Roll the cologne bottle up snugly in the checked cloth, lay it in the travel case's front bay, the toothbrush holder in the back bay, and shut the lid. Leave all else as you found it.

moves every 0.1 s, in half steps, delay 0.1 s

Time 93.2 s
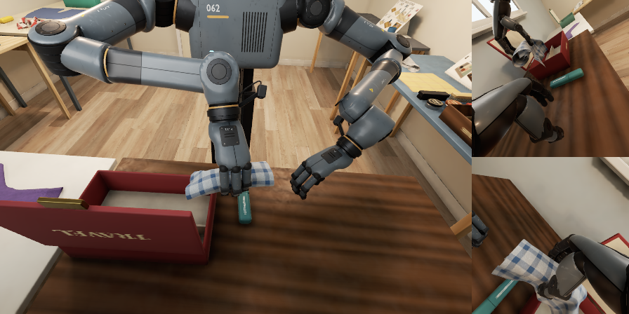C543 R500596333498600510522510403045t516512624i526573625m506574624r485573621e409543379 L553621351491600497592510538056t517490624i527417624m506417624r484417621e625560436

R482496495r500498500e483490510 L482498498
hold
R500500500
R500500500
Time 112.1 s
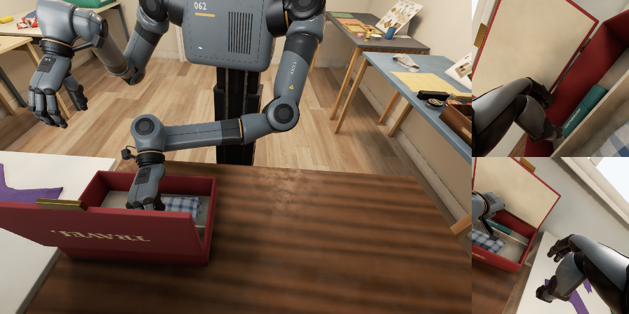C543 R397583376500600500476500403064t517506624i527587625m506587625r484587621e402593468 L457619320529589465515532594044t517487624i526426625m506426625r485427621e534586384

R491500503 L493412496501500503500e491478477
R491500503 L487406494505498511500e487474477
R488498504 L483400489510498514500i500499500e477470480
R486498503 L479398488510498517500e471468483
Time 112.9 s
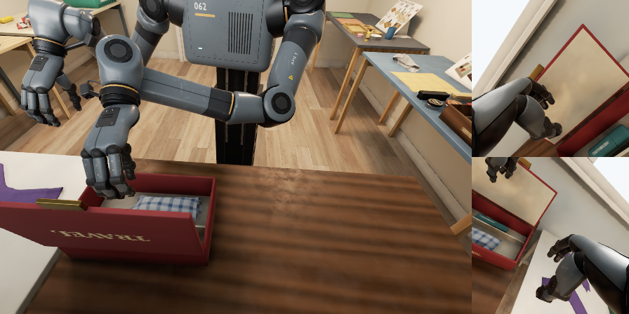C543 R392583377500600500476500403064t517506624i527587625m506587625r484587621e402593469 L450577317515595474509525596040t517482624i526425625m506425625r485425621e526574375

R491500503 L480402479510498517500e494416452
R493500503 L482412459509498516500e502406451
R493500503 L485430437507500512500e505404457
R493500500 L491460421503500507500e511412466
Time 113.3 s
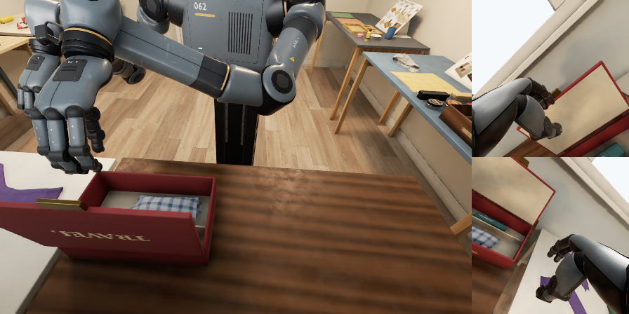C543 R390583378500600500476500403064t517506624i527587625m506587625r484587621e402592470 L445557312502598481505518598040t517482624i526425625m506425625r485425621e523557367

R494500501 L494488416e511424476
R497500501 L498502431e502454489
R497500501 L501502452499500502500e498478499
L500504478
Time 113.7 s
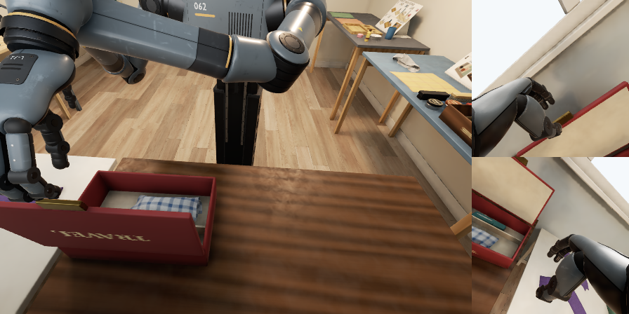C543 R389583378500600500476500403064t517506624i527587625m506587625r484587621e402592470 L443552296500599483504517598040t517482624i526425625m506425625r485425621e523541362

hold
hold
hold
hold
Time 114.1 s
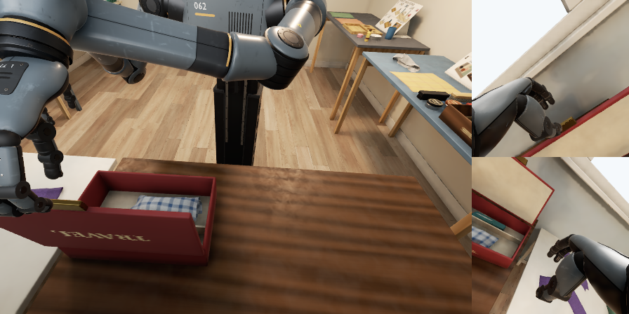C543 R388583378500600500476500403064t517506624i527587625m506587625r484587621e402592470 L443552293500599483504517598040t517482624i526425625m506425625r485425621e523540362

L501520503t500495500i499505500m500505500r500505500
L498538506
L497548508t500495500i500505500m500505500r500505500
L498550511m500501500
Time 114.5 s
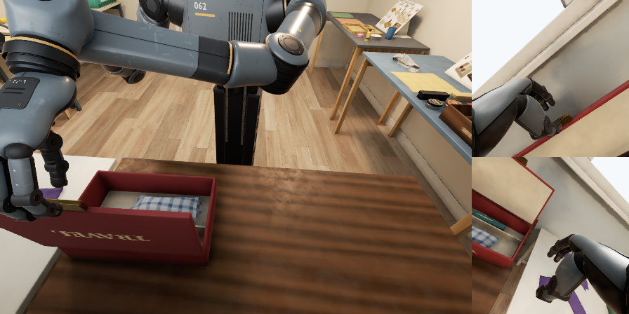C543 R388583378500600500476500403064t517506624i527587625m506587625r484587621e402592470 L443557294499598483504517598032t517478624i526429625m506429625r485429621e524542362

L498548518t500491498i500505499m500502499
L498538528494500501500t500498500i500502500m500501500
L501516552487500501500t500501500i500499500
L504496575483500500500i500498500
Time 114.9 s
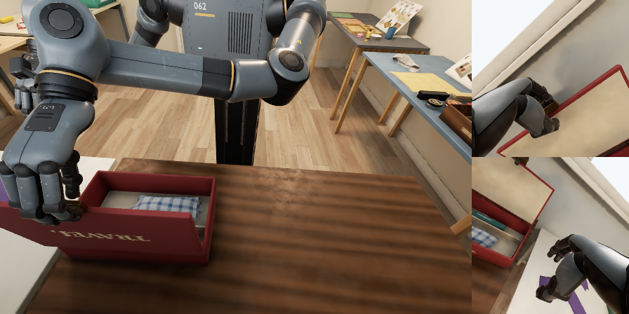C543 R388583378500600500476500403064t517506624i527587625m506587625r484587621e402592470 L442566297499598481504519598024t517472623i525433624m506431624r485431621e526549363

L504492590481500499500e528528502
R501498503 L505498593478500500500e522526503
L503506592477500501500r500501500e515526506
L503516592476500500500
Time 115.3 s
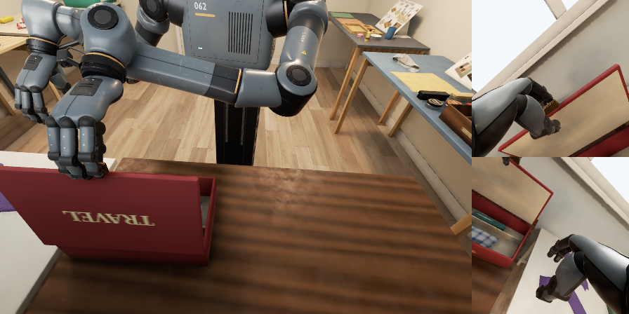C543 R388583378500600500476500403064t517506624i527587625m506587625r484587621e402592470 L443565317498593464504536593028t517476623i526431624m506431625r485430621e532556363

L503526589476500500500
L502532586476500500500
L503540584477498499500
L502550579477498499500e493524514
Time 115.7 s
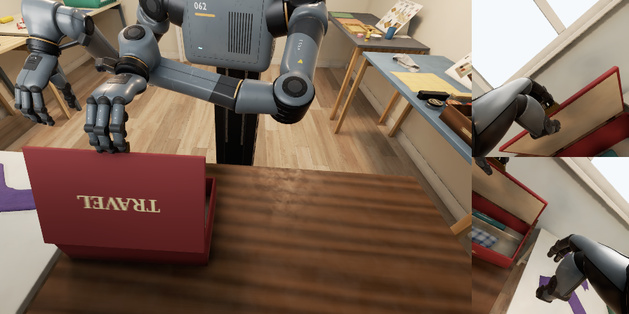C543 R388583378500600500476500403064t517506624i527587625m506587625r484587621e401592470 L444571335497585447504553585028t517476623i526431624m506431625r485431621e534563366

L502558572478500500500e493522514
L504564565480500501500e490526518
L503568560481500499500e489532524
L502574554484500499500e489544534
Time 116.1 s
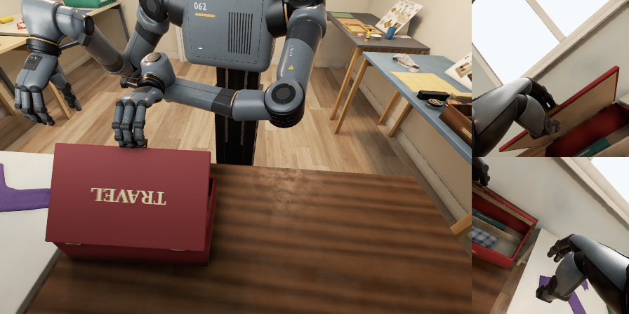C543 R388583378500600500476500403064t517506624i527587625m506587625r484587621e401592470 L445583350497575434503566575028t517476623i526431624m506431625r485431621e532569369

L501578544486500500500e495550540
L501580537487500501500e501558549
L501576527490500500500t500499500e506560555
L501570520493500500500e511556556
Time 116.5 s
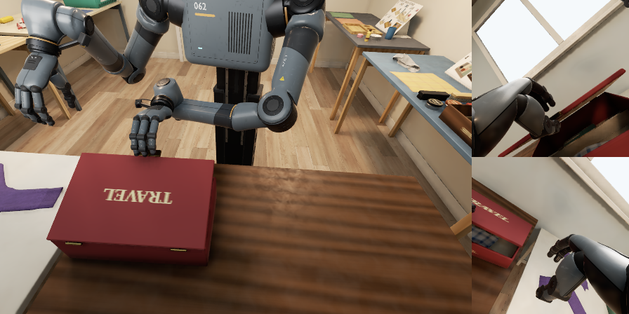C543 R388583378500600500476500403064t517506624i527587625m506587625r484587621e401592470 L445600359497567426503574567029t517476623i526431624m506431625r485431621e531579378

L501556513e512544547
L500544507e510534538
L501540503499500502500e510528536
L501540503e508526534
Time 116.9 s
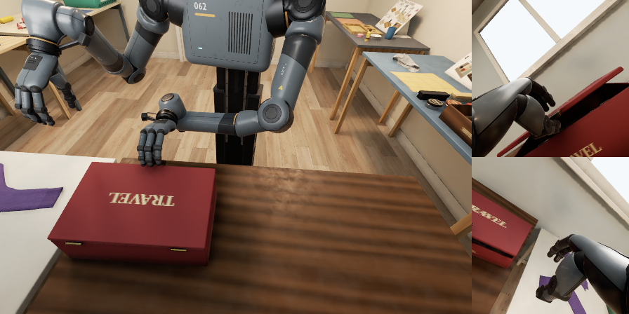C543 R388583378500600500476500403064t517506624i527587625m506587625r484587621e401592470 L445612361497565424503576565029t517476624i526431624m506431625r485431621e533590389

L501536503e508522532
L501530503498502499500t500498500e504514522
L502518501
L502506501500500500500t500499500
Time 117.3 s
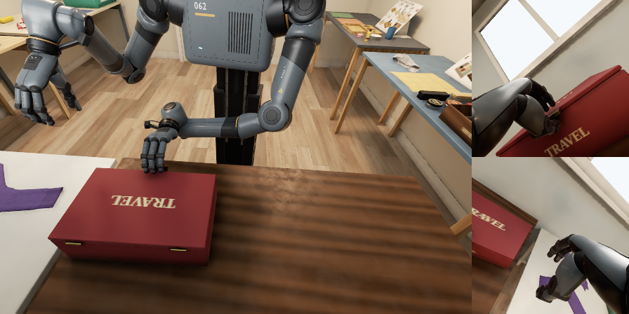C543 R388583378500600500476500403064t517506624i527587625m506587625r484587621e401592470 L445619362497564423503577564028t517475624i526431624m506431625r485431621e534594395

Lt500501500
L500500500
L501500503t500504500i500497500m500497500r500497500
L500500517t500509500i501492500m500491500r499492500
L502500533t500513500i501487500m500486500r499489500e500512522
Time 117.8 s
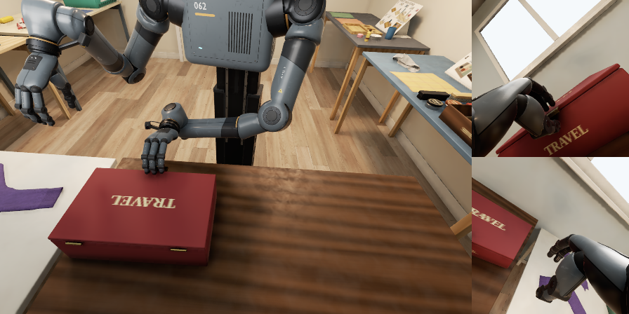C543 R388583378500600500476500403064t517506624i527587625m506587625r484587621e402592470 L445619362497564423503577564031t517477624i526429624m506430625r485429621e534594396

L501496542t500511500r499489500e502520536
L501488544e505522539
L500466532506500499500e509518537
L500442514510500500500e509514533
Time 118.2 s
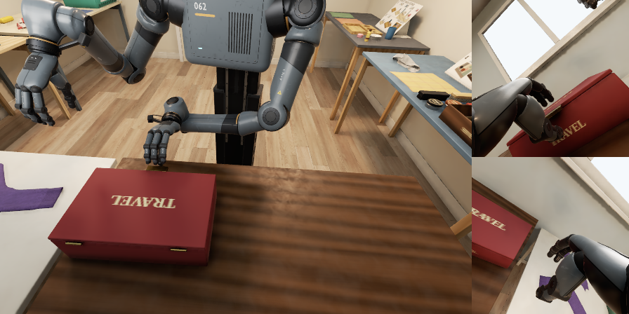C543 R388583378500600500476500403064t517506624i527587625m506587625r484587621e401592470 L446618370497564424503577564055t517489624i527418624m506417625r484418621e535598402

L501420503513500499500e502506516
L501408498514500500500e491498499
L501408496514500500500e484492492
L499418494512500501500e477486480
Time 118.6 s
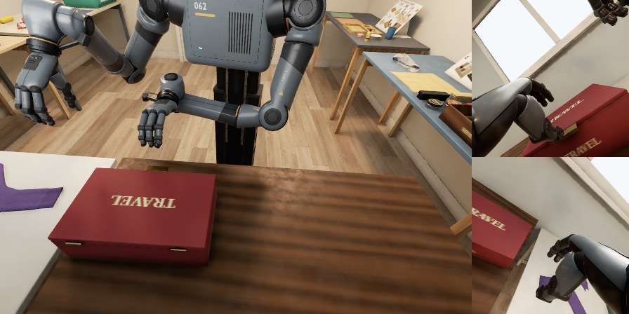C543 R388583378500600500476500403064t517506624i527587625m506587625r484587621e402592470 L446600372497573431503569573056t517489624i527418624m506417625r484417621e535599406

L499438497507500500500e476480467
L500460500506500499500e482480466
L500480500e489486480
hold
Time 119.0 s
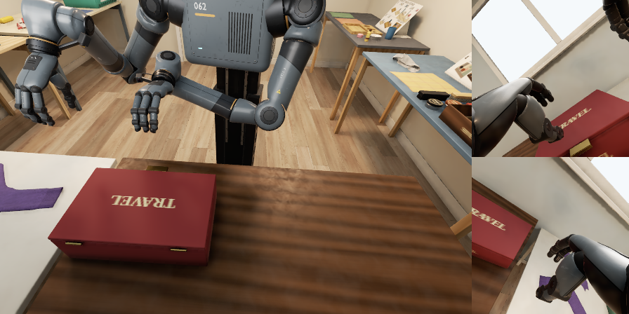C543 R388583378500600500476500403064t517506624i527587625m506587625r484587621e401592470 L446588372497577436503564577056t517489624i527418624m506417625r484417621e531596400

hold
hold
hold
hold
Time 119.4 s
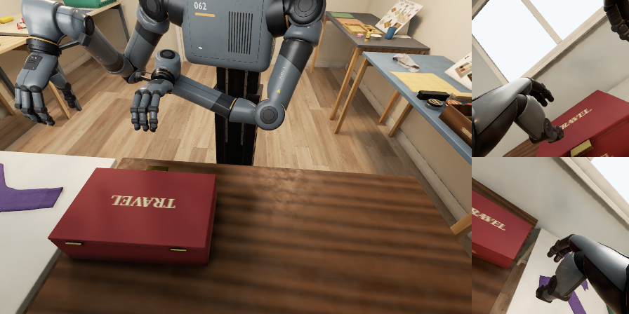C543 R388583378500600500476500403064t517506624i527587625m506587625r484587621e402592470 L446588372497577436503564577056t517489624i527418624m506417625r484417621e530595399

hold
hold
hold
hold
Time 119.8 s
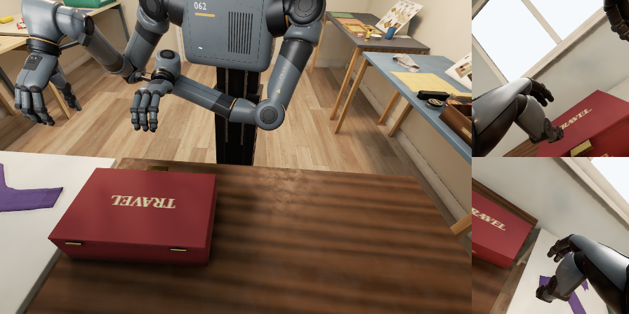C543 R388583378500600500476500403064t517506624i527587625m506587625r484587621e402592470 L446588372497577436503564577056t517489624i527418624m506417625r484417621e530595399

hold
hold
hold
hold
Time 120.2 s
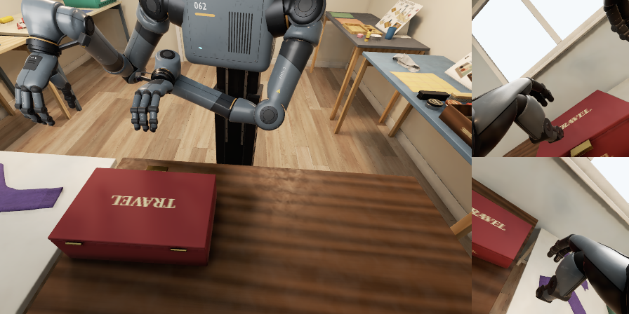C543 R388583378500600500476500403064t517506624i527587625m506587625r484587621e402592470 L446588372497577436503564577056t517489624i527418624m506417625r484417621e530595399

done
